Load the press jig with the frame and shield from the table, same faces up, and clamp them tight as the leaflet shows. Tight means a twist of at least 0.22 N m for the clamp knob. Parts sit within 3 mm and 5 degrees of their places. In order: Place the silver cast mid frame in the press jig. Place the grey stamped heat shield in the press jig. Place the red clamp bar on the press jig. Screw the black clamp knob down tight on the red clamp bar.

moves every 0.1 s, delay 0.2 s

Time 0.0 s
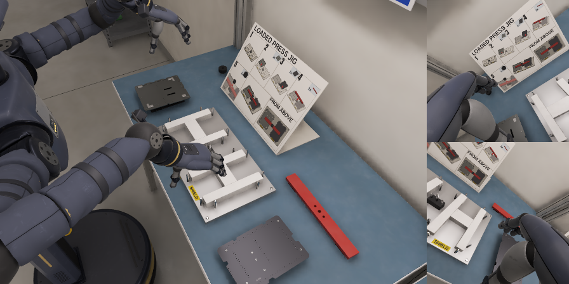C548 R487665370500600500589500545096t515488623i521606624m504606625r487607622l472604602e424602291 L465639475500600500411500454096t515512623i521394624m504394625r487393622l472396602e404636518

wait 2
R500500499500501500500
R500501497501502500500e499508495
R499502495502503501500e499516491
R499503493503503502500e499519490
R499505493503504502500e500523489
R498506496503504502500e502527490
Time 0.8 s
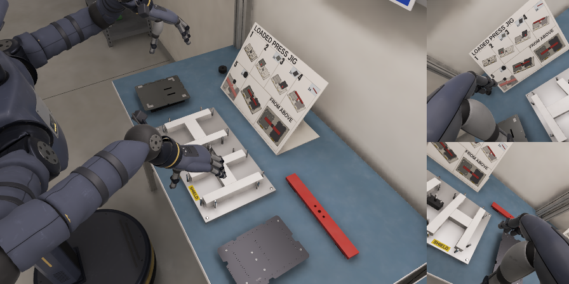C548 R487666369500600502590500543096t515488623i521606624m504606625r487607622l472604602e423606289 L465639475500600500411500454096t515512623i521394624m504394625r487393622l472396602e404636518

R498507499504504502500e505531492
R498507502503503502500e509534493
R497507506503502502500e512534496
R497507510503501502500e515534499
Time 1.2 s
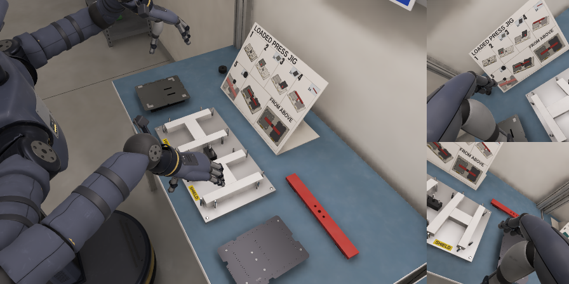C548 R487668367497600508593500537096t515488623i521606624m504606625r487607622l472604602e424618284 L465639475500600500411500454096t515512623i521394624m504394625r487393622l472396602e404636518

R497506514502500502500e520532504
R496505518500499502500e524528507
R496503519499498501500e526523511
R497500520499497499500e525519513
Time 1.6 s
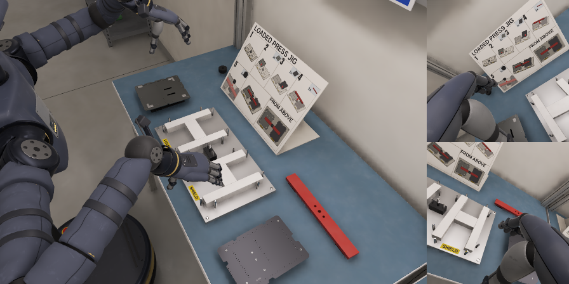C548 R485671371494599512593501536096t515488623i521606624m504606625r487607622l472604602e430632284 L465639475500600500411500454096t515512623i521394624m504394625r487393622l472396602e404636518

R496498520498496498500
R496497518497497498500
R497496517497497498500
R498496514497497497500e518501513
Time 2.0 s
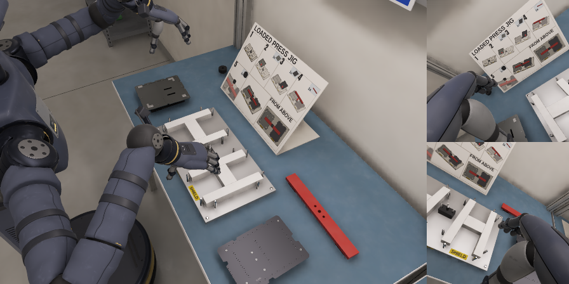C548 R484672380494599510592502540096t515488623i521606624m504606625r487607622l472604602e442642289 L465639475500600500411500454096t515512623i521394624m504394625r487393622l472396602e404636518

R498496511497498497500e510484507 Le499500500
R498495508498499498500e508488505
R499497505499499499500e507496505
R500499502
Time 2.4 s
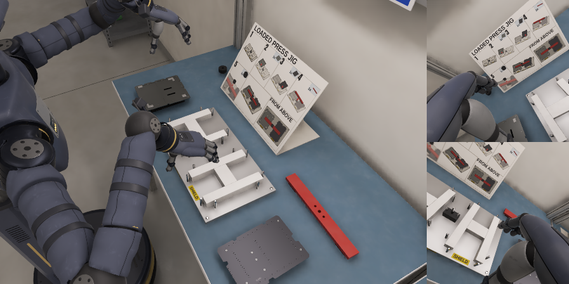C548 R483670386497600505590500543096t515488623i521606624m504606625r487607622l472604602e450643295 L466639475500600500411500454096t515512623i521394624m504394625r487393622l472396602e404636518

hold
hold
R499500500
hold
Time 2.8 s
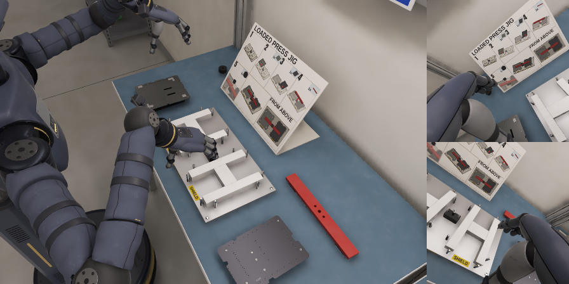C548 R483669387498600504590500544096t515488623i521606624m504606625r487607622l472604602e452642297 L465639475500600500411500454096t515512623i521394624m504394625r487393622l472396602e404636517

R498502508t500508501i500492501m500492500r500492500l500494503 L497505505t500492501i500508501m500508500r500509500l500506503e492500508
R494507521501501500500t500511501i500488501m500488500r500488500l500491505 L493513513499500499500t500489501i500512501m500512500r500512500l500509505e479500519
R490511535502501501500t500512501i500487501m500488500r500488500 L489521522497500499500t500488501i500513501m500512500r500512500e467499527
R488513544502501501500t500508500m500494500r500494500l500495502 L486526528496500499500t500491500m500506500r500506500e459501530
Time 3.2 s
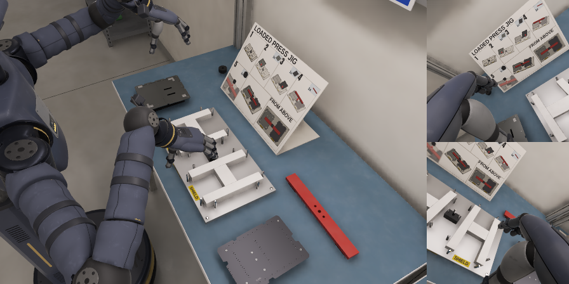C548 R482669388498600504590500544096t515490624i521604625m504605625r488605622l472603603e453642298 L465640475500600500411500455096t515510624i521396625m504395625r487395622l472397603e402636519

R487513548502502501500t500511501i500495501r500494500l501495502 L484528530496499498500t500489501i500505501r500506500l501505502e458508527
R486515547503502501500t500503500i500498500m500497500r500497500l500499500 L484530529497500498500t500497500i500502500m500503500r500503500l501501501
R487515546503501501500t500502500i500498500m500495500r500496500l500497501 L485529528497500498500t500498500i500502500m500505500r500504500l500503501
R487515547503501501500i500499499 L485528528497500499500i500501499l500503501
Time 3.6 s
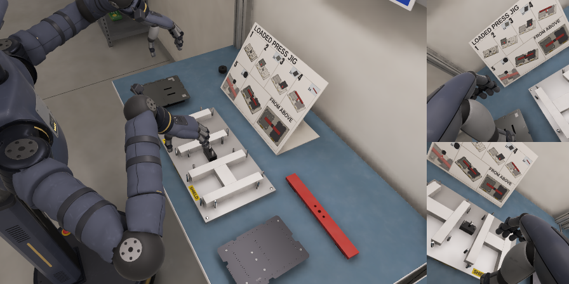C548 R477675407497600507591500542074t515503625i521591626m504593625r488593622l472594607e466646314 L459651486502600496411500454073t515496625i521409626m504407625r488407622l472405607e386637531

R486515547503502501500t500509500i500498500l500498501 L484529528497500499500t500491500i500502500m500502500
R486514547503502501500t501523498i500490500m500495500e512510550 L484529529496499498500t501477498i500509500m500505500
R486514547503501501500t500499500i500500499m500499500l500498501e508509549 L484528529496499498500t500502500i500500499m500501500e458518507
R487514547503501501500i500502500l500499500e504511548 L485528528497500498500i500498500
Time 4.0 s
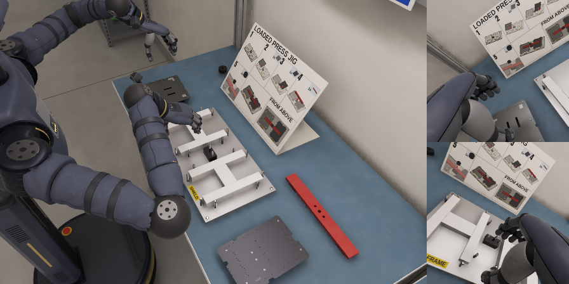C548 R472682428495599512592500540067t515507625i521588626m504589625r488589622l472591608e476653337 L453664499505599491411500454066t515493625i521412626m504411625r488411622l473411609e369647538

R487515547503502501500m500502500e500512549 L485529528497500498500i500495500
R487515547504502501500i500502500e497511546 L485529529497500499500
R486515546504502501500 L484529529497500499500
R486514546503501501500 L484529528497499498500
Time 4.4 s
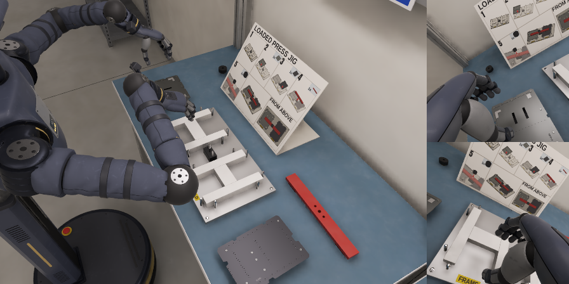C548 R466688449494599516593500538065t515508625i521588626m504588625r488589622l473588610e478657359 L446677511508599486411500454066t515493625i521412626m504412625r488411622l473412609e350653540

R487514547503501501500 L485529528497499498500
R487514547504502501500e486509541 L485529529497500498500
R488513542503502501500e486506536 L486526526497500498500
R490511534503501501500e488503528 L488521521
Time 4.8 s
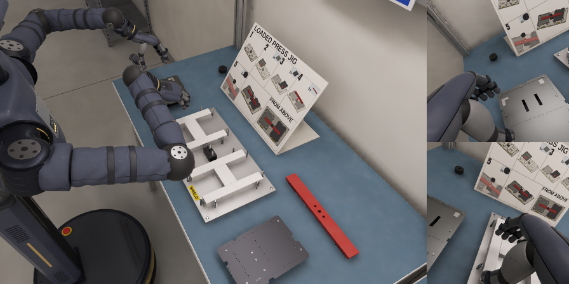C548 R460695471492598520593500536067t515506625i521588625m504588625r488589622l473587610e474662379 L440690524510598481412500453067t515495625i521412626m504412625r488411622l473412609e334653540

R494507522e491503518 L493513514499499499500
R498503508 L497505505
L500501500500500500500
R501499499
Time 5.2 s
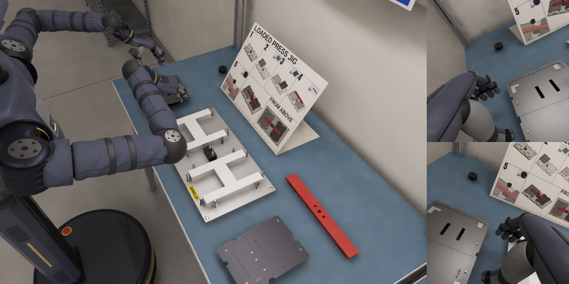C548 R455700486491597524594500534067t515506625i521588625m504588625r488589622l473587610e469664392 L435699534512597477412500453067t515495625i521412626m504412625r488411622l473412609e326651538

hold
R500506501 L500506499
R499517501 L501518498
R499526501 L501526498
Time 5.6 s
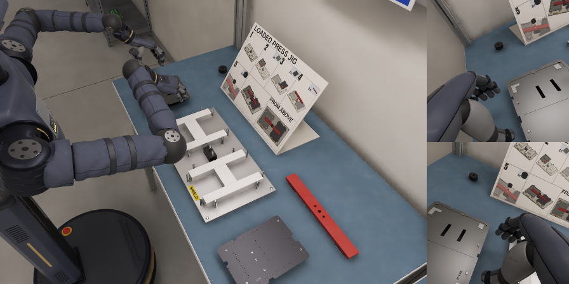C548 R456700486491597524594500534067t515506625i521588625m504588625r488589622l473587610e469665392 L435700534512597477412500453067t515495625i521412626m504412625r488411622l473412609e326651538

R500529501 L501528498
R500525501 L501525498
R500517500e498506499 L501519498
R499511501 L501511497
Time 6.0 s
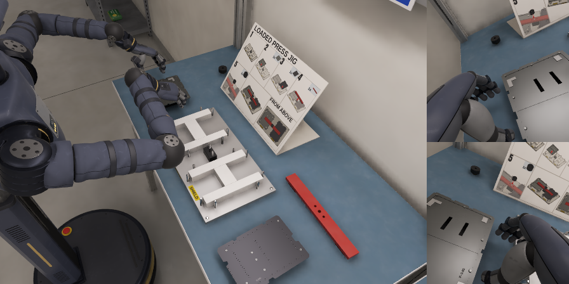C548 R455710487491597524594500534067t515506625i521588625m504588625r488589622l473587610e467670392 L435710533512597477412500453067t515495625i521412626m504412625r488411622l473412609e327654538

R498504504 L502504495
R497500506 L503500494
R498499505 L502499496
R499497503 L501496497
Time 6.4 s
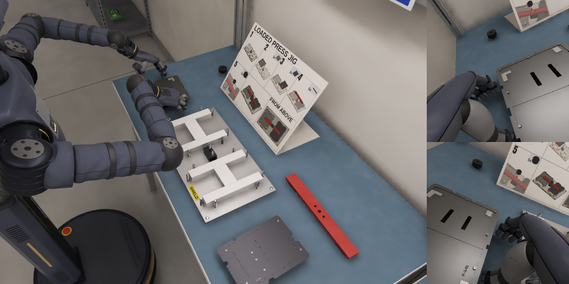C548 R455715488491597524594500534067t515506625i521588625m504588625r488589622l473587610e466672392 L436715531512597477412500453067t515495625i521412626m504412625r488411622l473412609e328656538

R499492501 L501492497
R499483500t502499500 L502484497
R500474499t503499500 L502475496
R505474492i501500500e508486495 L506473489t503500500i501500500
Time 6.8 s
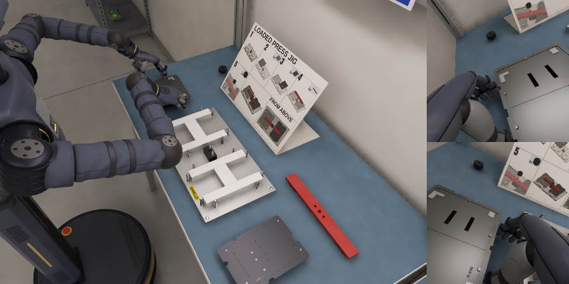C548 R455714489491597524594500534067t513506625i520588625m504588625r488589622l473587610e466671393 L436714531512597478412500453067t513494625i520412626m504412625r488411622l473412609e329656538

R511479482t504499500e513487483 L512479480499500500500
R519487472 L520488469t504500500i502500500
R526495464500499500500t504499500 L526495460e533513502
R528499460500498501500t504499500i502500501 L528498455500499500500
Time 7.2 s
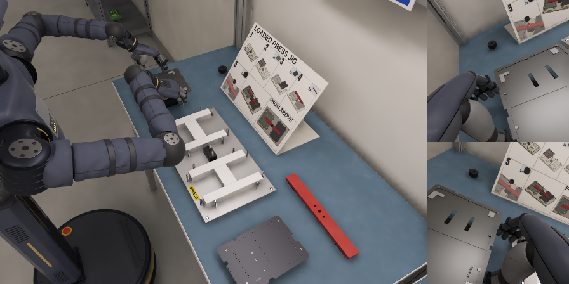C548 R457704485492597524594500534067t513506624i520588625m504588625r488589622l473587610e469666390 L439704527512597477412500452067t513494624i520412626m504412625r488411622l473412609e331656539

R528499458t505500500 L528499454t504501500i501501500
R528499458500498500500e509495449 L528499454500499500500
R528499458e506493449 L528499454
R528500459e502494450 L528500454500499499500t505501500
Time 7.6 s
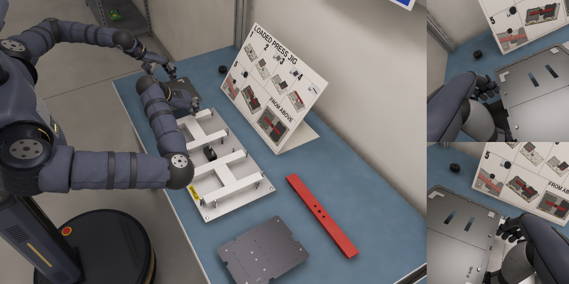C548 R469703468491597524594500535068t514505624i521588626m504588625r488589622l473587610e475666370 L450703509512597477413500451067t514494624i521412625m504412625r488411622l473412609e347663539

R527501459500499501500t505499500i501501499e499493451 L528501454
R526503461500498500500 L527502456500499500500
R523506465501498500500 L524506460t505500500
R518509472t505500500 L519509467
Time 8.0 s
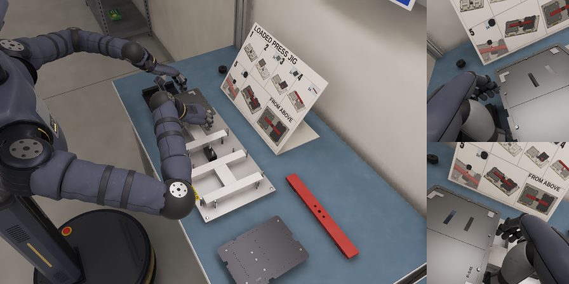C548 R482703449491597524593500537068t514505624i521588626m504588625r488589622l473587610e476663348 L462703490513597478414500450068t514495624i521412625m504412625r488411622l473411609e367670533

R512510481 L514511476i502500500
R506508490 L508508485499499499500
R502503497 L503504492
L501501496
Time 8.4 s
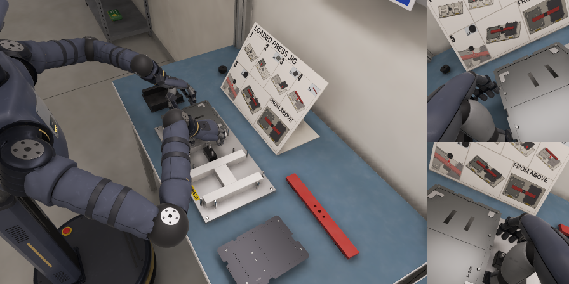C548 R491707435490597524593500538068t515506624i521588625m504588625r488589622l473587610e472663332 L471707476513597478414500449067t515495624i521412625m504412625r488411622l473411609e381675525

L501500497500501500500
Li501501500
Ri500500501
R497501502t506499501 L500501497i500501500
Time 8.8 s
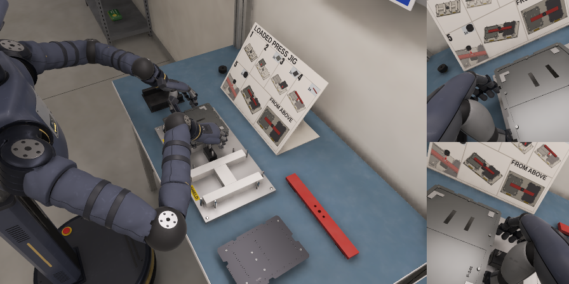C548 R492708435490597524592500538068t515506624i521588625m504588625r488589622l473587610e472663332 L471708476513597478414500448067t515494624i522412625m504412625r488411622l473411609e382676525

R497503502 L499503497t505500500
R497506502 L499506498
R497508502t504501500i500502499 L500508498
R498509502500500500500t501501500 L501509497499500500500e499501500
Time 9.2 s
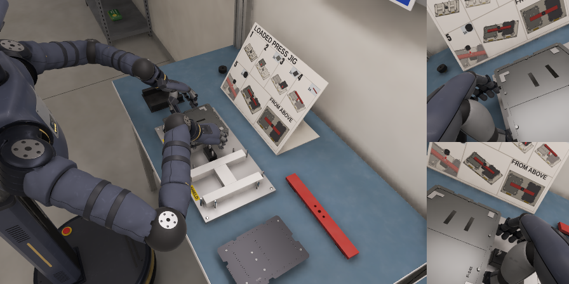C548 R492709435490597524592500538068t515505625i521588626m504588625r488589622l473587610e472663332 L471708475513597478414500448067t515495624i521412625m504412625r488411622l473411609e381676525

R499508502 L501509497
R499506500t501501500 L499507500t505500501
R501503495t502501500 L497504504
R503501492 L496501506
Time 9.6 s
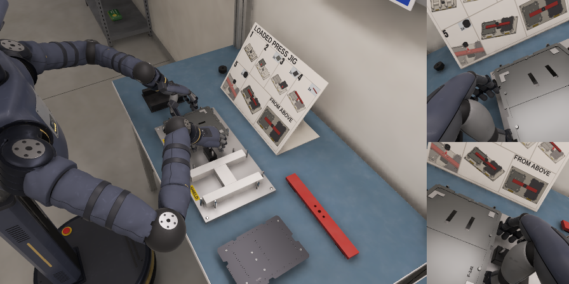C548 R492712435490597524592500538067t513506625i520589625m504588625r488589622l473587610e472665332 L471712475513597478414500449067t515494624i521412625m504412625r488411622l473411609e380677525

R504499493t501499500i500498500 L496499506t502500500
R502493496 L497493505t497500500i500499500
R501482498 L499482503t496500500
R500474499e504485499 L500474501
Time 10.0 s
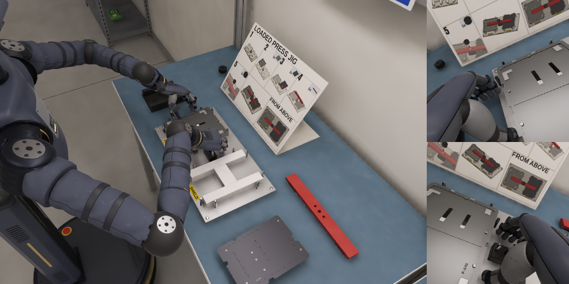C548 R493713432490597524592500538067t515507625i521590625m504588625r488589622l473587610e471665330 L469713477513596477414500449067t520495625i522413625m504412625r488411622l473411609e378677526

R500471499 L500471500
R500473500 L500472499
R500478500 L500477499
R499485500 L500486500
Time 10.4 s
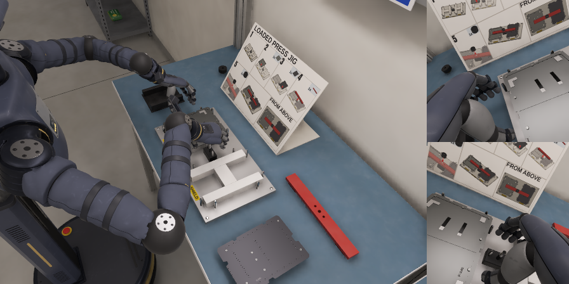C548 R493703432491597524592499538067t515506625i521588625m504588625r488589622l473587610e472659329 L469703478513596477414500448067t516495625i522412625m504412625r488411622l473411609e380673527

R500493500 L500494500
hold
L500500500
hold
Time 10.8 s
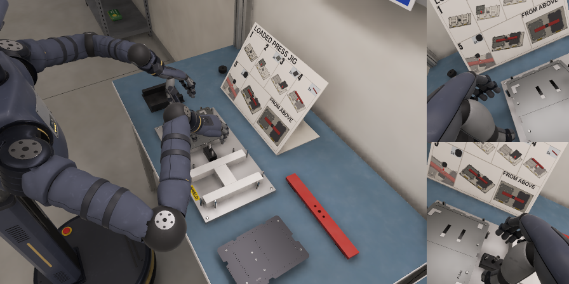C548 R493696432490597524592500538067t515506625i521588625m504588625r488589622l473587610e473657329 L469696478513597477414500449067t516495625i522412625m504412625r488411622l473411609e381670527

B502500497
B506500486
B512500472
L502501499 B519499458
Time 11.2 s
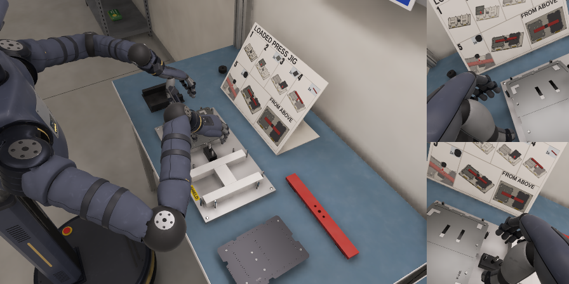C548 R493696431491597524593500538067t515506625i521588625m504588625r488589622l473587610e473657329 L470696478513596477414500449067t516495625i522412625m504412625r488411622l473411609e382670528

R502501498 L503501498 B525499446
B528498438
B531498432
B532498430
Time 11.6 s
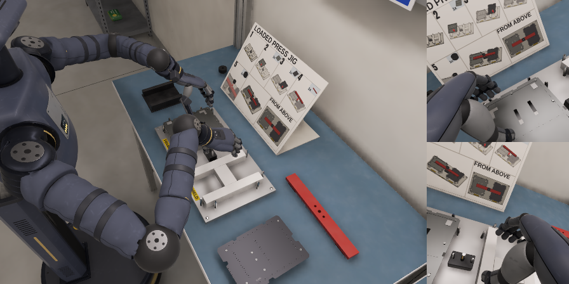C548 R505696415494597525597500524067t515506625i521588625m504588625r488589622l473587610e470657319 L489696464510596476408500462067t516495625i522412625m504412625r488411622l473411609e404670526

R500500499 B532498431
B530498434
B527498441
B522499451
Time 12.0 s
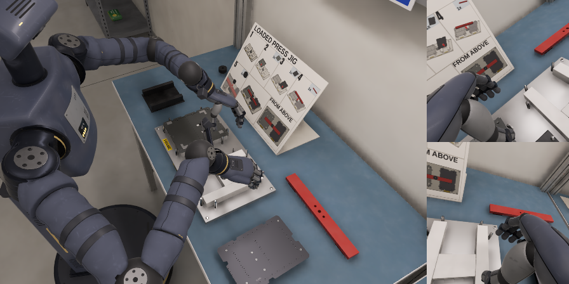C548 R518696387500597526600500503067t515506625i521588625m504588625r488589622l473587610e463657301 L512696439504596474402500483067t516495625i522412625m504412625r488411622l473411609e443670518

R498499501 B517499463
B511499476
R499499502 L498499502
R499499502
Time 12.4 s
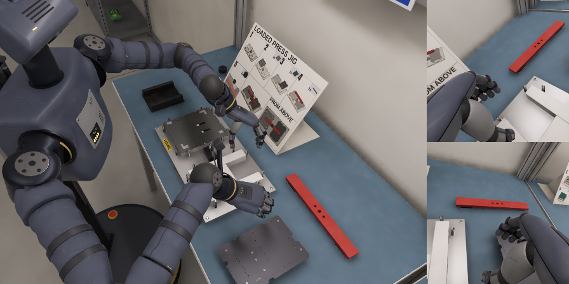C548 R523696368503597526599500489067t515506625i521588625m504588625r488589622l473587610e455657289 L525696420500597474400500497067t516495625i522412625m504412625r488411622l473411609e470670507

R499499502 L498499502
hold
hold
hold
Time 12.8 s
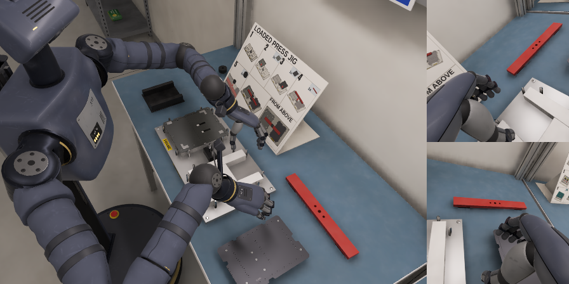C548 R523696368503597526599500488067t515506625i521588625m504588625r488589622l473587610e455657289 L525696420501596474400500497067t516495625i522412625m504412625r488411622l473411609e472670506

hold
hold
R505500489500496500500 L498500486500496500500
R512502476500491500500 L498502469500491500500
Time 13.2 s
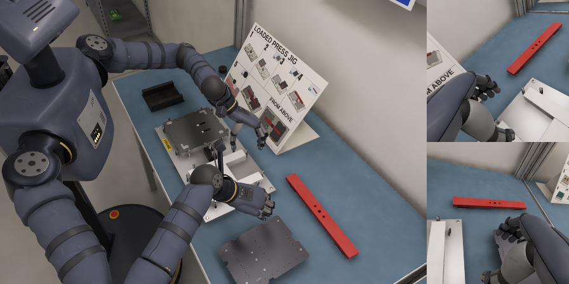C548 R523696368503597526599500488067t515506625i521588625m504588625r488589622l473587610e455657289 L525696420500596474400500497067t516495625i522412625m504412625r488411622l473411609e472670506

R516503465500488500500 L497503457501488500500
R518503461500487500500 L496502451501487500500
R518502461500487500500 L496502450500486500500e518502443
R518502462500486500500 L496502452500486499500
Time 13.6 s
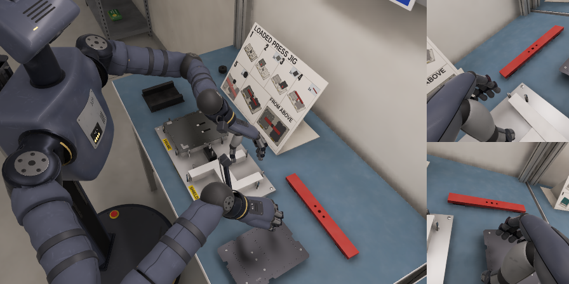C548 R528697357499597526600500502067t515506625i521588625m504588625r488589622l473587610e450656284 L524697406504597474401499483067t516495625i522412625m504412625r488411622l473411609e478673493

R519502462500486499500 L496502452500486499500
R519502461500486499500 L496503451500486500500
R518503461500486500500 L496503450500486500500e502488440
R517503463500486500500 L495503452500486500500e502476445
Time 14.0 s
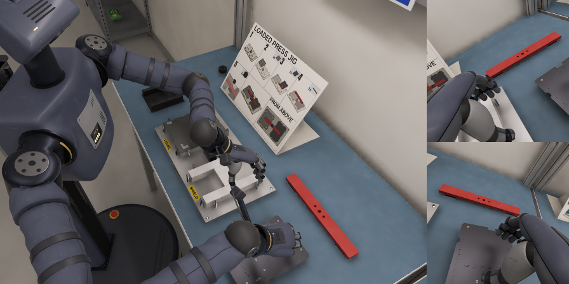C548 R536698340494597525597500523067t515506625i521588625m504588625r488589622l473587610e446654281 L522698384510597476407500462067t516495625i522412625m504412625r488411622l473411609e484674467

R515502469500488499500 L496502461500488500500e501472454
R511501477499491499500 L497501470500491500500e498477465
R506500487499495500500 L499499484e498486480
Le500495495
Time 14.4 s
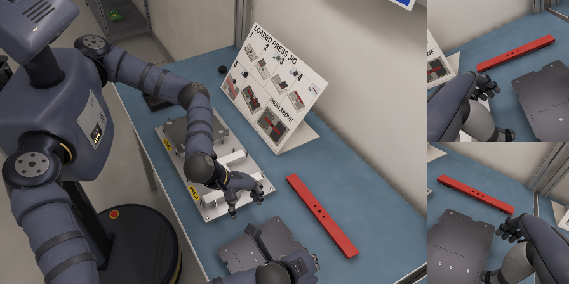C548 R543700324489596524591500541067t515506625i521588625m504588625r488589622l473587610e449656284 L520700365514597478417500445067t516495625i522412625m504412625r488411622l473411609e484665443

hold
L500500501
hold
hold
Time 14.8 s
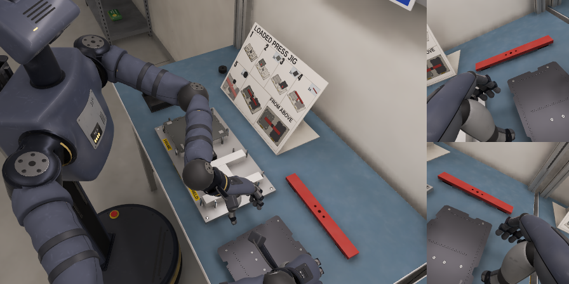C548 R544699322489597523590500544067t515506625i521588625m504588625r488589622l473587610e451656285 L520699362514597479418500443067t516495625i522412625m504412625r488411622l473411609e483662438

R497513497 L498513495e499498497
R495525494500501500500 L497525492500501500500e499495495
R496529495 L499529494e498501496
R498527499 L501527498e497509498
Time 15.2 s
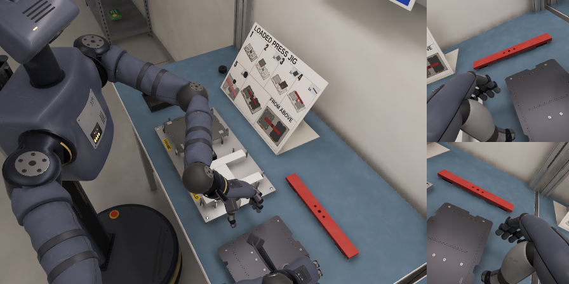C548 R543703321489597523590500544067t515506625i521588625m504588625r488589622l473587610e450656285 L520703361514597478417500444067t516495625i522412625m504412625r488411622l473411609e483661437

R499522502 L500521500
R499515503 L500514500
R498506504 L502507497
R497502505 L502502495
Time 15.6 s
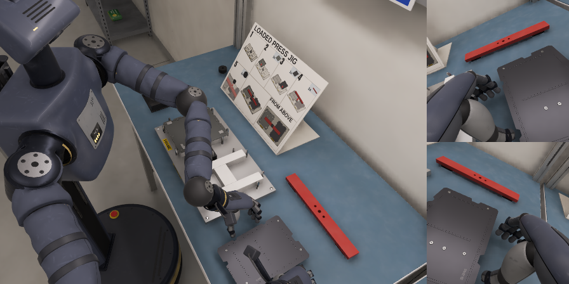C548 R542714321489597523590500543067t515506625i521588625m504588625r488589622l473587610e449661285 L520714360514597479417500444067t516495625i522412625m504412625r488411622l473411609e482664436

R497500504 L502500495
R497499504 L502499497
R498494503 L501494498t501501500i500501500
R499488503t502499500 L501487499
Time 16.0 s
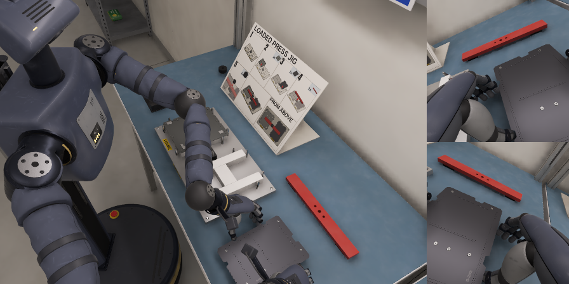C548 R541715322489597523590500543067t513506624i520588625m504588625r488589622l473587610e448661285 L521715358514597479417500444067t514494625i521412625m504412625r488411622l473411609e481665434

R498479505t503499500i502500501 L500478501e506482502
R496473508 L498472505
R493475519t504499500 L494476516
R488483531500500500500i502500500e497491496 L490484528500501500500
